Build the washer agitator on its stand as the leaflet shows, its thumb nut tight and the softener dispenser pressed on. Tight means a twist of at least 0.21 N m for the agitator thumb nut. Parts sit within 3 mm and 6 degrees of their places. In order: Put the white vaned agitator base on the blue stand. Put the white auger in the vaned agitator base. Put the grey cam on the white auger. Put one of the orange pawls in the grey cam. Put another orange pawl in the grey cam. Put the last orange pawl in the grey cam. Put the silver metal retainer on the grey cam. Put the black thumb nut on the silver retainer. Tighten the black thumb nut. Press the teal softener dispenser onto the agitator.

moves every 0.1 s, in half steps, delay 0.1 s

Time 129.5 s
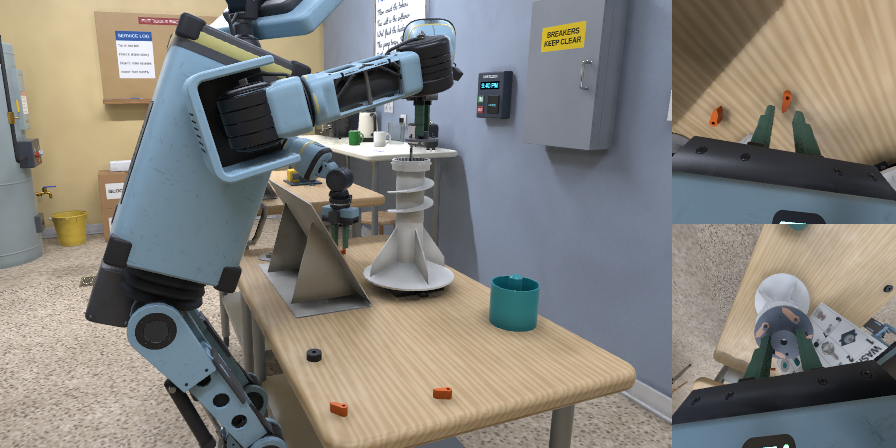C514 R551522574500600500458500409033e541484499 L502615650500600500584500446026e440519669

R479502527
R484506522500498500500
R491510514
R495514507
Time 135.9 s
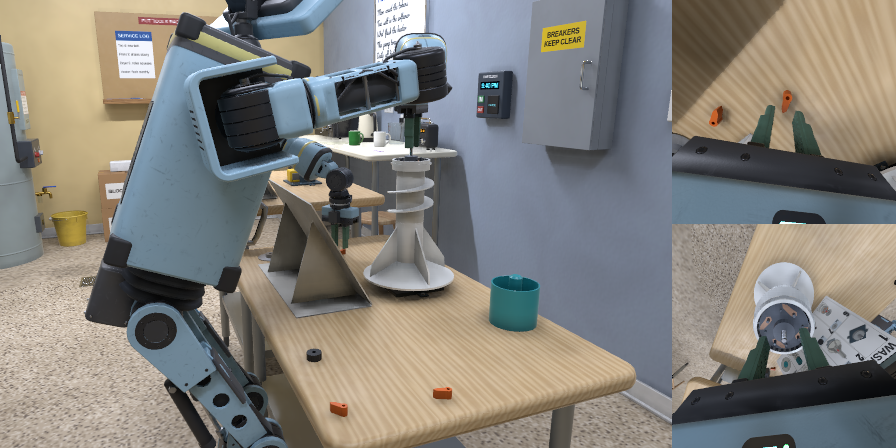C514 R547527579500600500458500409043e539487504 L502615650500600500584500446026e440519669

R496484454500530500503 L500500500
R497500441500536500500
R498504437498538500495e517494437
R496508435498538500500
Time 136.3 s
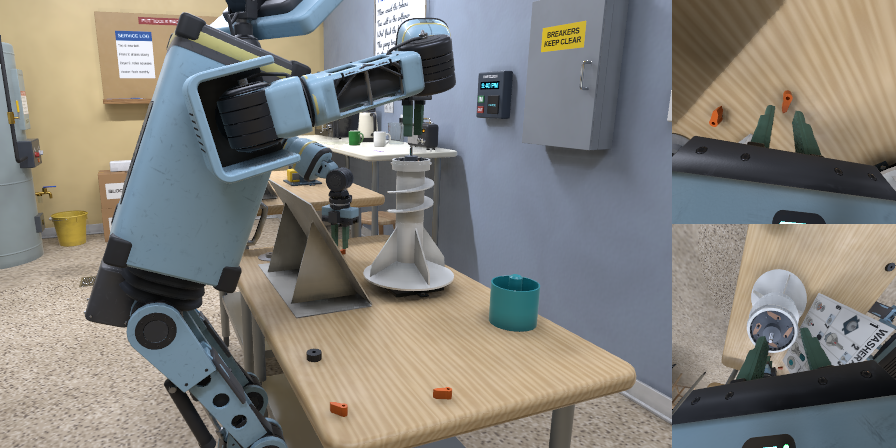C514 R547521570500600501442501419046e542484495 L502615650500600500584500446026e440519669

R494510438500536500500
R496514437500536502500
R496504437500538502500
R494504436498538500500
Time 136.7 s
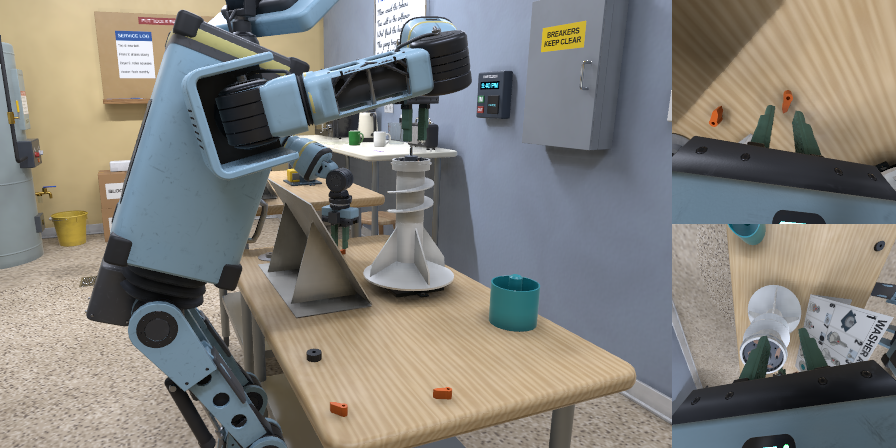C514 R546523556500600500421500438041e545484480 L502615650500600500584500446026e440519669

R494506436498538500497
R494510438500538500500
R496514437500536500500
R499516439498536500500
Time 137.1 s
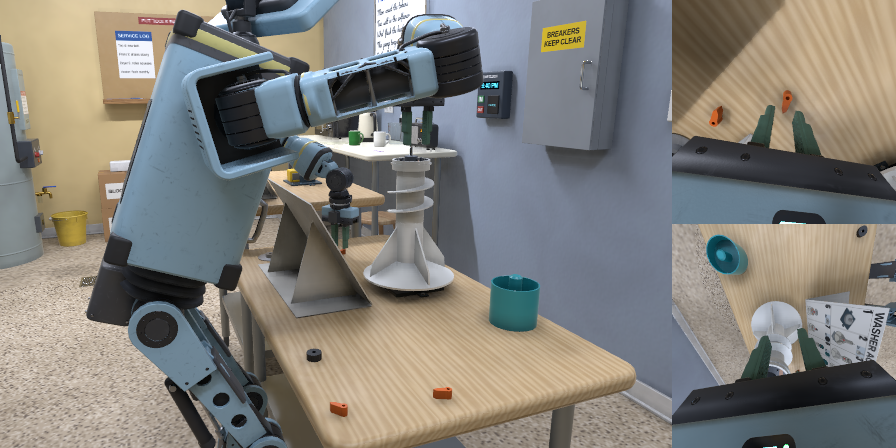C514 R545525542500600500407500463038e546485467 L502615650500600500584500446026e440519669

R499518441498538502500e493502440
R497518441500538500500
R496520437500538500497
R497522433500536500500
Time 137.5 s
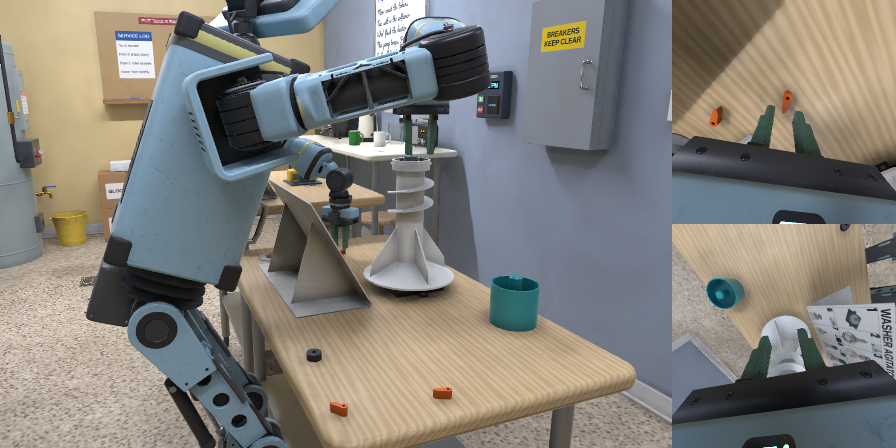C514 R544529529500600500400500491038e544486453 L502615650500600500584500446026e440519669

R499530431498536500500
R497534429498536500500
R495536431500536500500
R495540431500538500500
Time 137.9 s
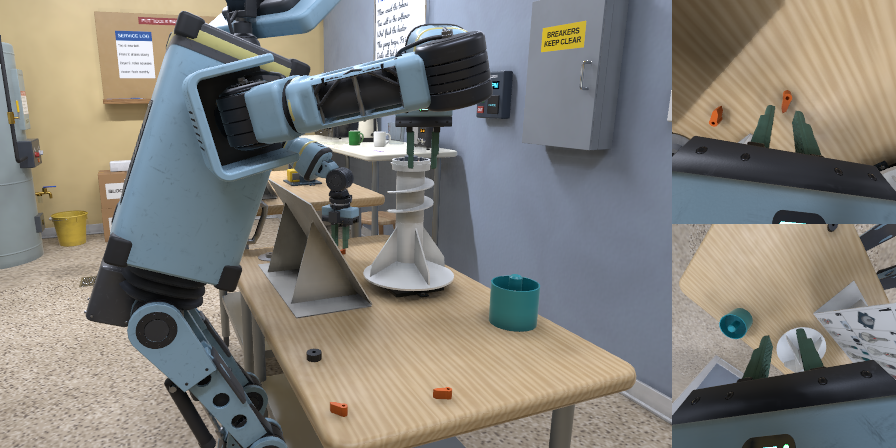C514 R544535514500600500402500519035e540490438 L502615650500600500584500446026e440519669

R497544429500538500503
R497546429500538500500
R499548431500538500494
R499550433500536500500
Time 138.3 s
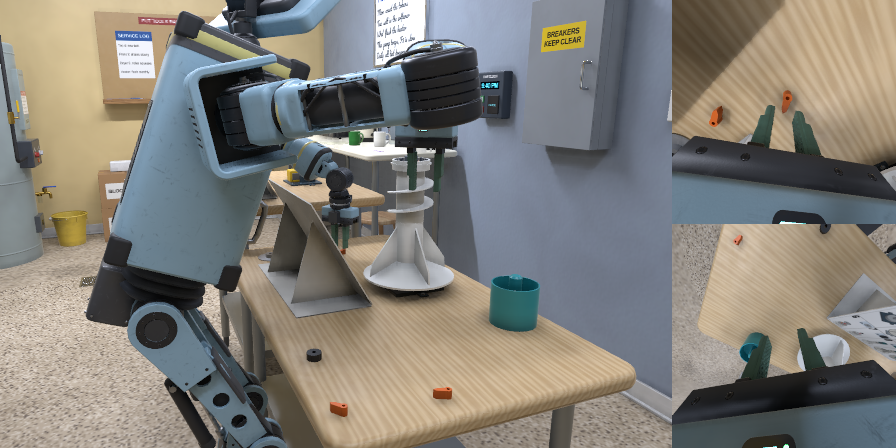C514 R543544499500600500411500546038e533496423 L502615650500600500584500446026e440519669

R498552435498536500500
R496550435498538500500
R496550433500538500500
R495550431500536500500
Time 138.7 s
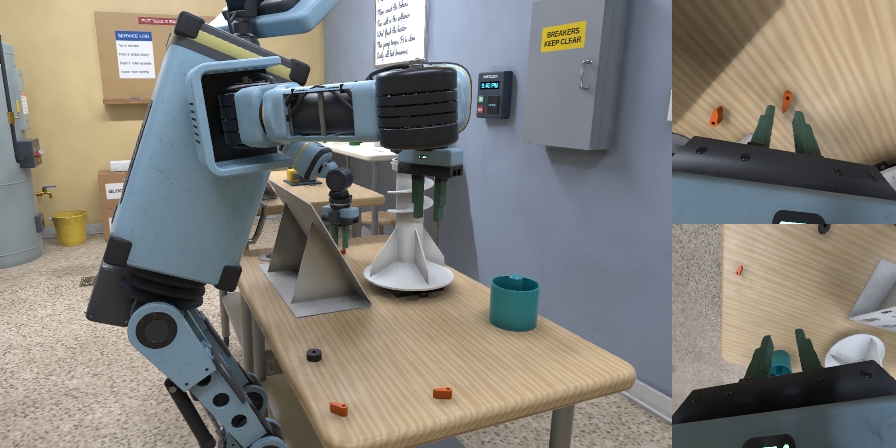C514 R542555485500600500428500569032e523502410 L502615650500600500584500446026e440519669

R497548433500536500497
R499548433500538500500
R497548431500538500496
R498550435500538500500
